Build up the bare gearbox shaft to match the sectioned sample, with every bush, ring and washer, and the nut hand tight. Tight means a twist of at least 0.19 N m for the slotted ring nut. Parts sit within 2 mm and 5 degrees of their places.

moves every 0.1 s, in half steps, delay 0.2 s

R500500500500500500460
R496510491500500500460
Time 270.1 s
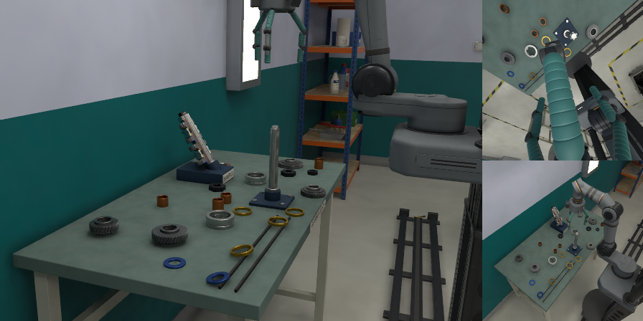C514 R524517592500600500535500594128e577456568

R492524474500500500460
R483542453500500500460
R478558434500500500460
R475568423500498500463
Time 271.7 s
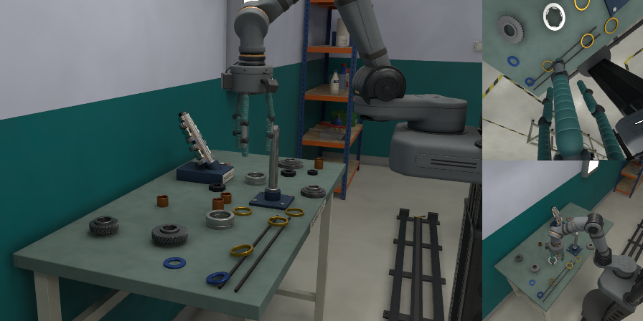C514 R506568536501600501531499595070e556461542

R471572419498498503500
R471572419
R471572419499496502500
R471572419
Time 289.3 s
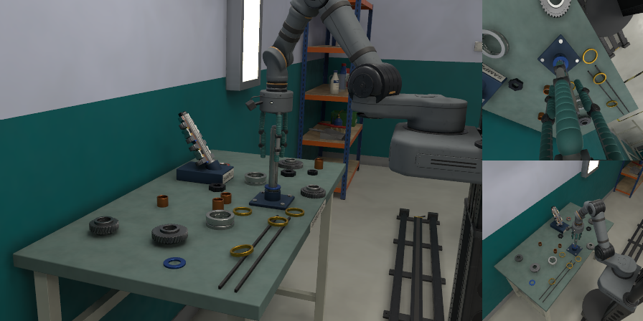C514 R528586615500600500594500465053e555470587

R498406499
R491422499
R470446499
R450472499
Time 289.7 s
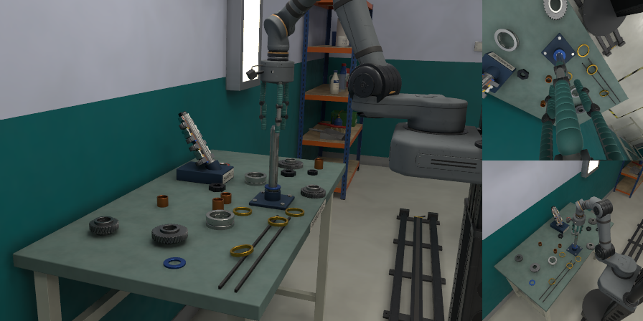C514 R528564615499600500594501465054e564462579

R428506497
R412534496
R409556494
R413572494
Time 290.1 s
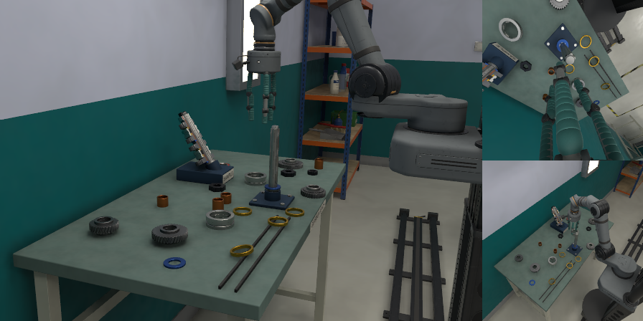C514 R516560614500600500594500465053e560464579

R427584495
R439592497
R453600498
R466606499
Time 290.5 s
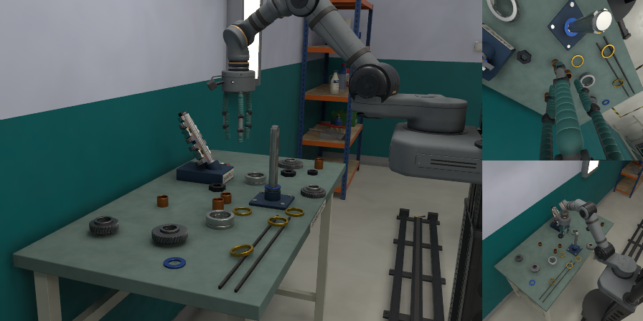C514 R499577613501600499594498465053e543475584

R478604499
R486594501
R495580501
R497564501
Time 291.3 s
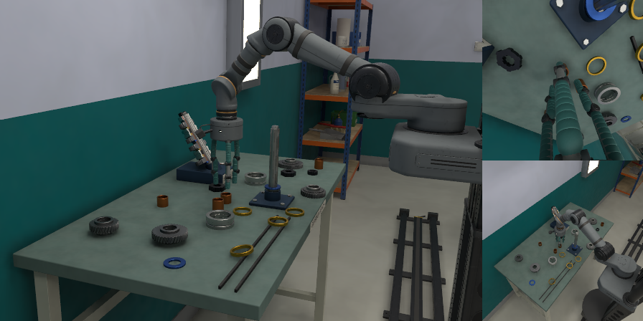C514 R491611613501600500594499465053e529498590

hold
hold
R501520498
R501536498
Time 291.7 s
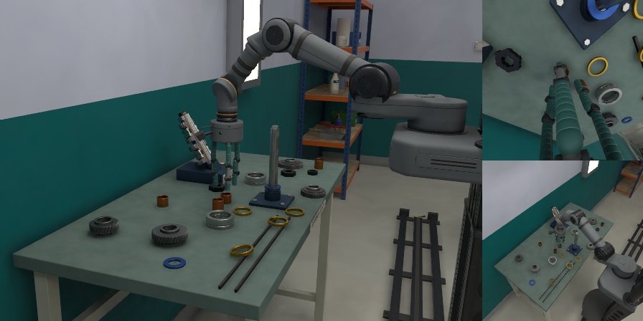C514 R491612613500600500594500465054e529499590

R498536499
R497522501
R500510500
hold
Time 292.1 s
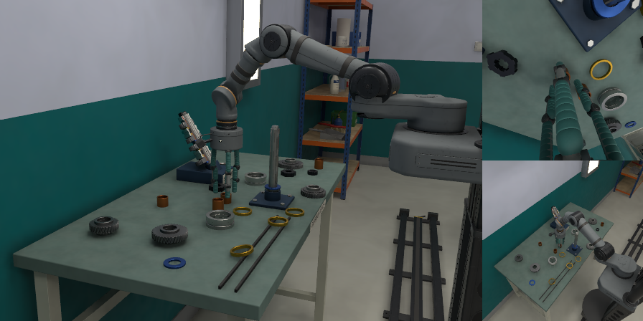C514 R491618613500600500594500465054e527503590

hold
R500500500500500500473
hold
hold
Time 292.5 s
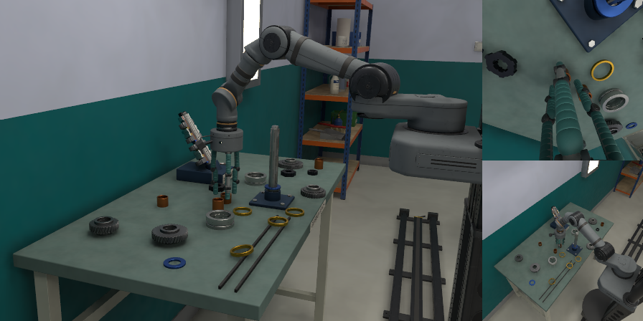C514 R491619613500600500594500465053e527503591

hold
hold
hold
hold
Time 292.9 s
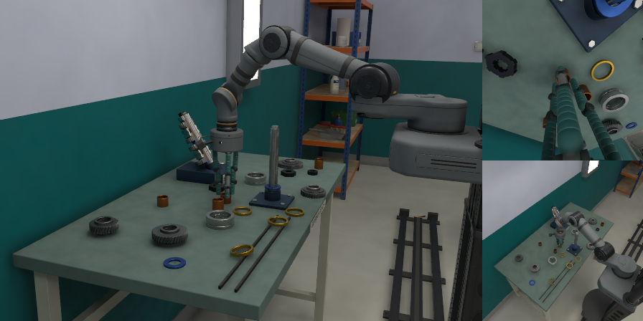C514 R491619613500600500594500465034e527504591

hold
R500500500500500500490
hold
hold
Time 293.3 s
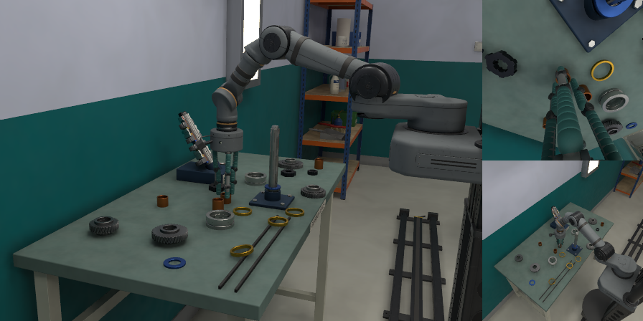C514 R491619613500600500594500465033e527503591

hold
hold
R501480498
R503454499
R513428501
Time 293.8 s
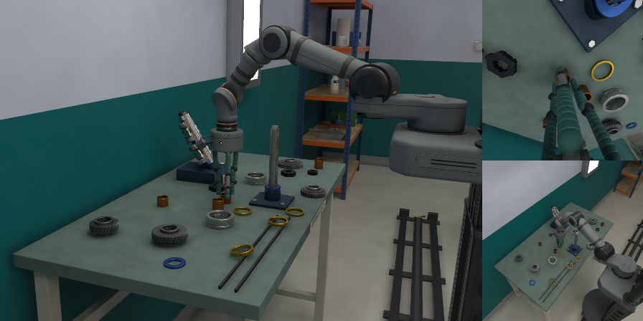C514 R491619613500600500594500465033e527503591

R527410502
R534402501
R537400503
R541402505
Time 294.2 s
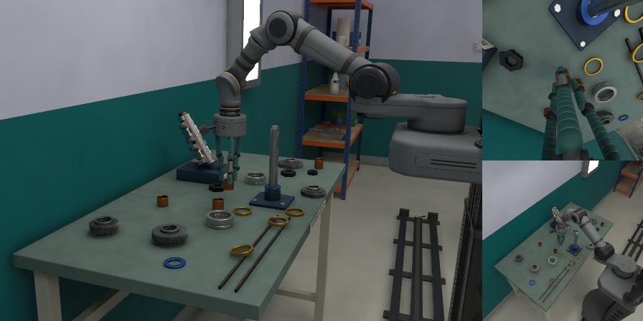C514 R494605613499600500594501465033e532492588

R544404504
R542404503
R542402503
R542402503
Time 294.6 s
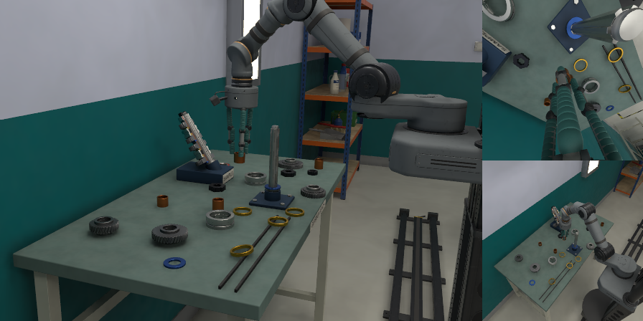C514 R503583614499600500594501465033e543476585

R543406502
R545416503
R546430504
R548454505
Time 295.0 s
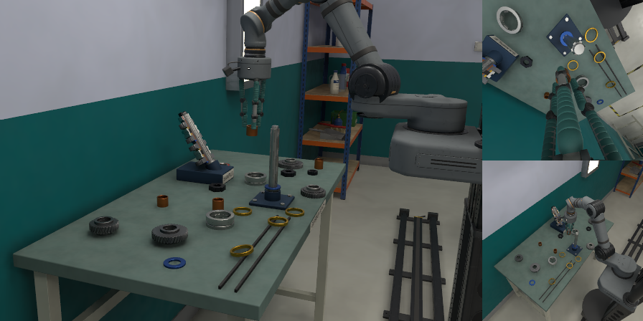C514 R512562614499600500594501465033e556466580

R551478504
R547502502
R540516502
R524522502
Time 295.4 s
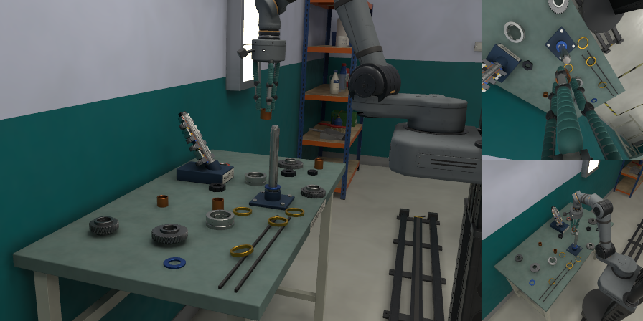C514 R522551615499600500594501465033e565461577

R509518501
R503510499
hold
R500500500
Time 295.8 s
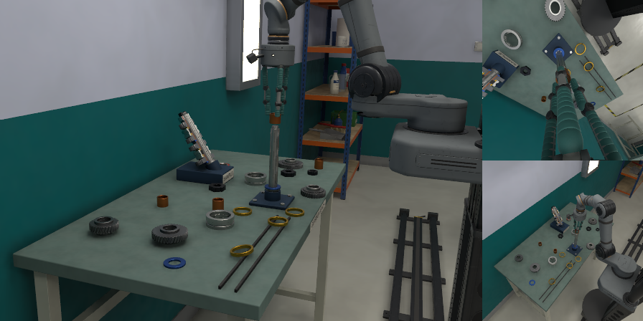C514 R528555615500600500594500465033e567460577

hold
R499502502499500497500
R495506501497500489500
R492512502494500483500
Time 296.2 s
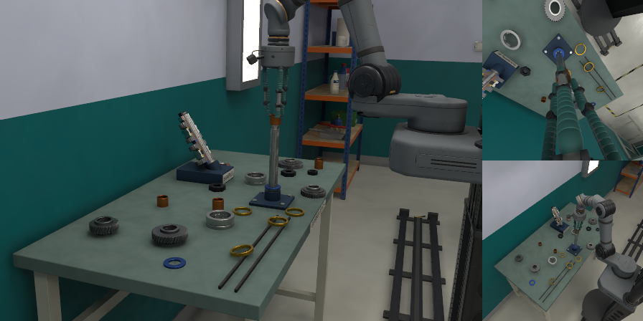C514 R528555615500600500594500465033e567460577

R492516502495500485500
R496516502
R501508498
R504502498501500503500
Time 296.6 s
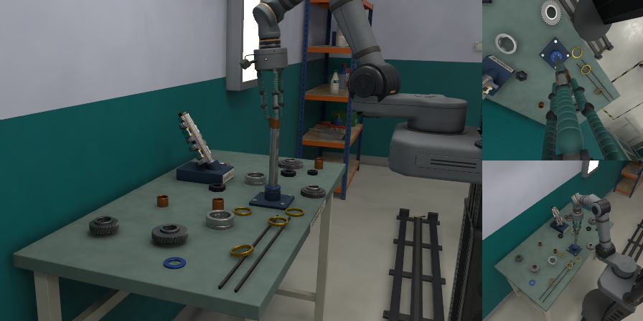C514 R527558615510599496593489465033e561463581

hold
R504500498
R505502499
R505502499
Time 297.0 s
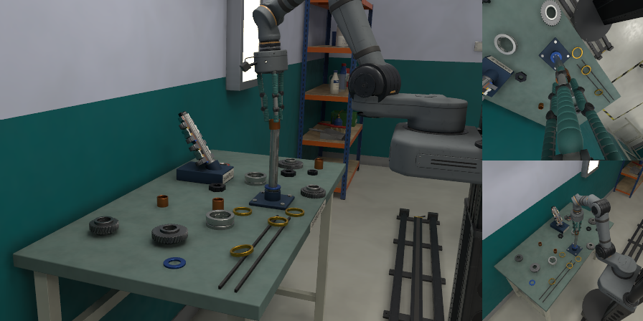C514 R527559615509600497593490465033e561463581

R504504498501500503500
R504506498502500508500
hold
hold
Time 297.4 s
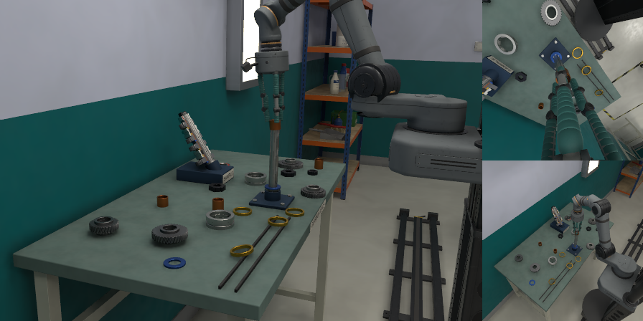C514 R528560615508600497593492465033e562463580

hold
R501504498501502505500
R503508499505500512500
R501520498
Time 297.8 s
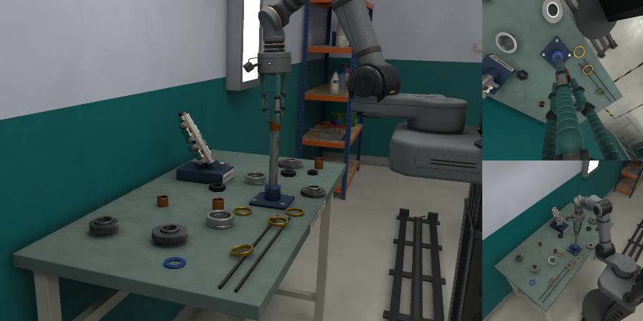C514 R528560615505600498594494465033e563462580

R498538499
R497560501
R499574502
R500578500
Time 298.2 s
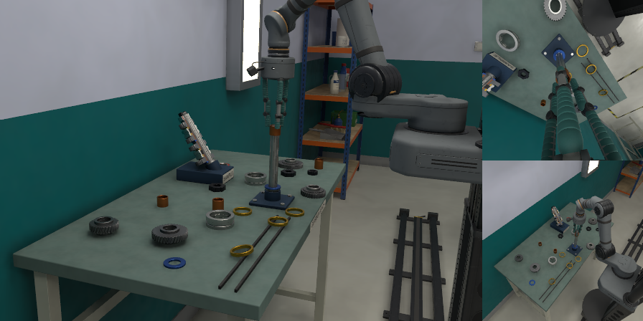C514 R528565615500600500594500465033e564462579

R500576500
R498574499
R498570499
R499560502
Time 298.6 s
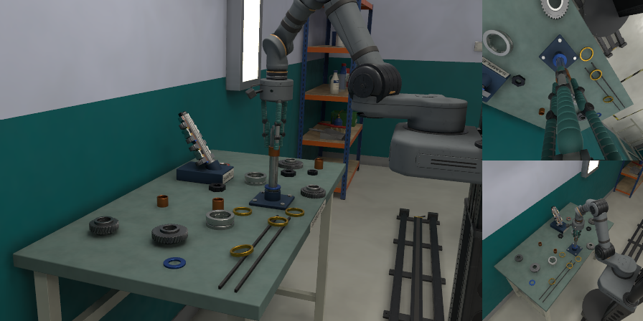C514 R528582615500600500594500465033e557467585

R499548502
R498532499
R498518499502500501515
R498508499
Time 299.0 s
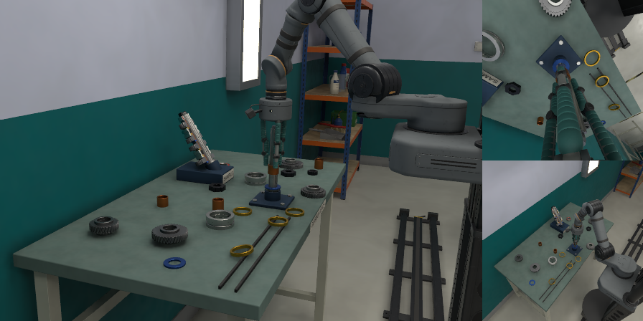C514 R528596615500600499594499465033e552474591

hold
hold
hold
hold
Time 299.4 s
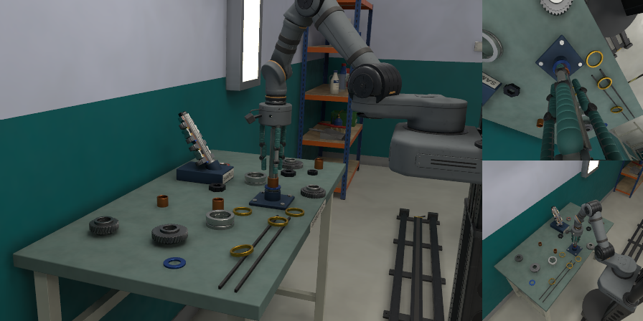C514 R528599615500600500594500465048e550475591

hold
R502482501500500500516
R503458499
R501434498
R501418498
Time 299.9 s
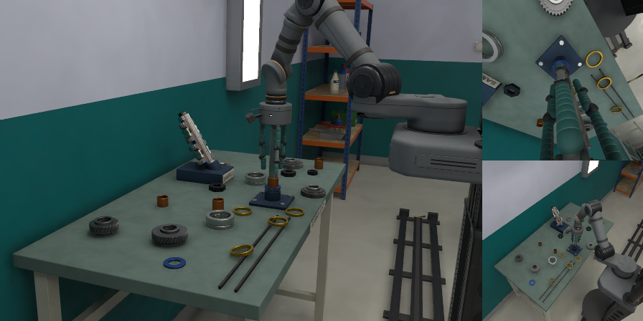C514 R528597615500600500594500465049e551474591

R498410499
R500410500
R500416500
R500424500
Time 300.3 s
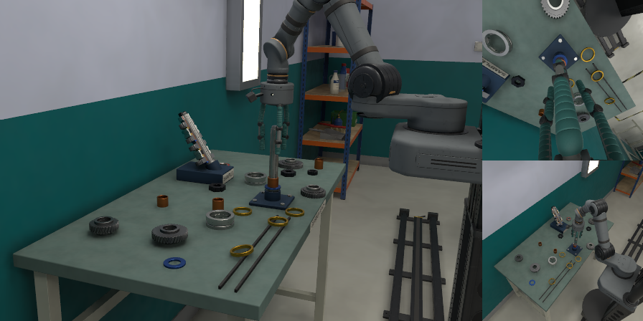C514 R528580615499600501594501465064e559466583

R499438502
R499452502
R497468501
R499480502
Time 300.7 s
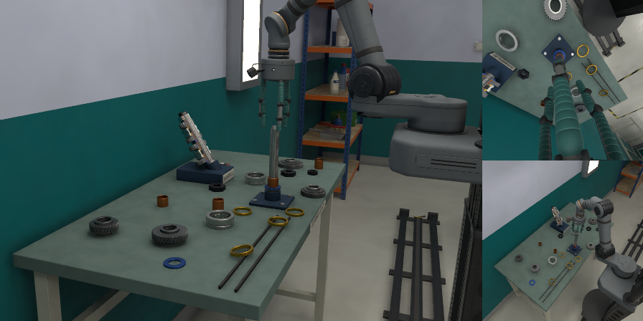C514 R528563615499600501594501465064e565461578

R500490500
hold
hold
B500499500
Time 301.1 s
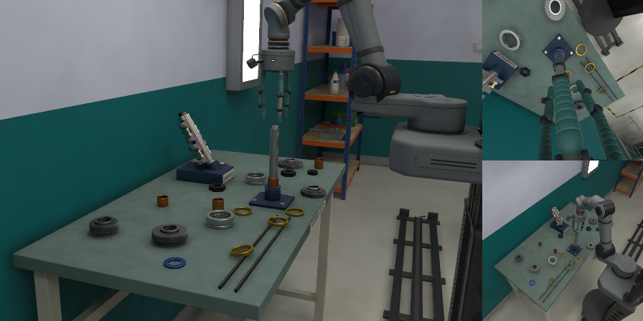C514 R528558615500600500594500465064e567460577

B500492500
B500479500
B500464500
B500452500
B500444500
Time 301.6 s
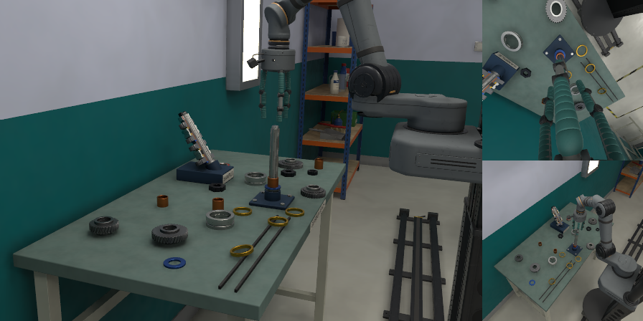C514 R529558617500600501594500465064e568460580

B500443500
B500446499
B500454499
B500466500
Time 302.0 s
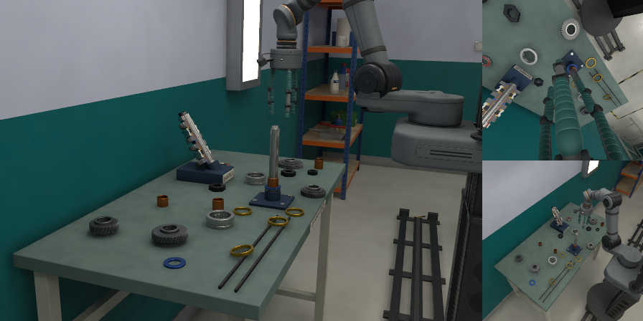C514 R538558640500600500594500465064e576460602

B500480500
hold
hold
hold
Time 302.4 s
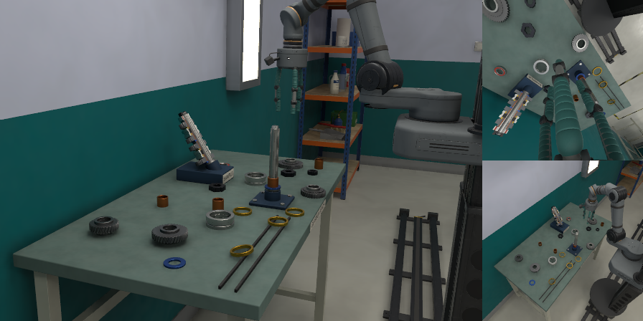C514 R544558656500600500594500465064e582460617

hold
hold
hold
hold
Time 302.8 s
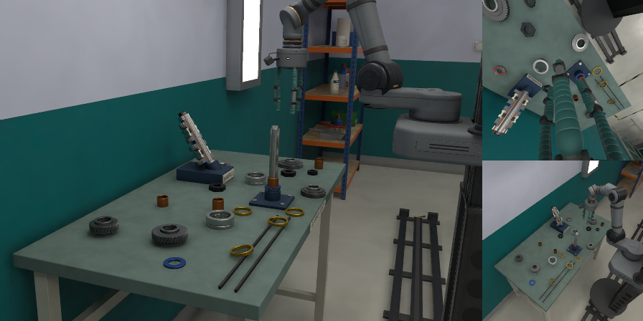C514 R543558655500600500594500465064e582460617

R503512515
R507526536
R510542559
R511552573
